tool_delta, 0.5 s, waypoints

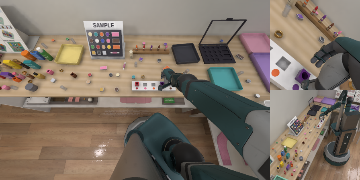R 179 535 267, -1 100 0, -1 0 100, 43, tips 15 18 124, 21 76 125, 4 76 125. Base. Head 52 69. Camera 606, 0 93 36, 100 0 0

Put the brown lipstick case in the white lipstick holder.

R560550481500498481500t500500500i500501500m500500500 B500500500
